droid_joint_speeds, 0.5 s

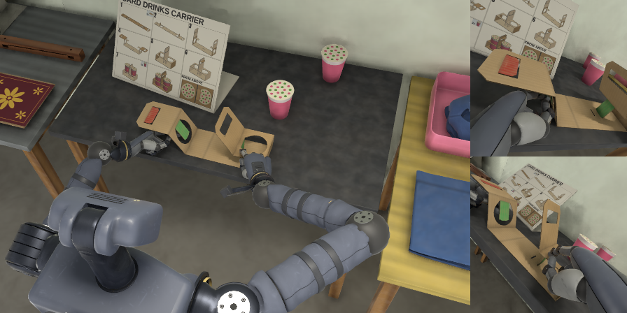R joints 92 42 -118 111 8 -37 100, 577 -76 842, 30 25 -92, 85 36 38, 0, tips 33 78 95, 29 112 120, 5 40 64, -10 37 59, -22 37 54. L joints 14 29 -7 97 68 -52 33, 586 181 831, 11 -86 -50, -99 -15 4, 0, tips 33 -78 94, 29 -110 121, 5 -40 64, -10 -38 59, -22 -38 55. Torso joints 620. Base. Camera -233 -377 2104, 55 23 -81, 33 -94 -4

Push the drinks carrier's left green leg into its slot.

[0.00, 0.00, 0.00, -0.01, 0.00, 0.00, 0.00, 1.00, 0.000, 0.000, 0.000, 0.000, -0.002, 0.000, 0.000, 0.000, 0.000, 0.000, 0.000, 0.000, 0.000, 0.000, 0.000, 0.14, -0.10, -0.10, -0.18, 0.20, -0.15, 0.00, 1.00, 0.000, 0.000, 0.000, 0.000, 0.000, 0.000, 0.000, 0.000, 0.000, 0.000, 0.000, 0.000, 0.000, 0.000, 0.000, 0.000, 0.000, 0.000, 0.000]
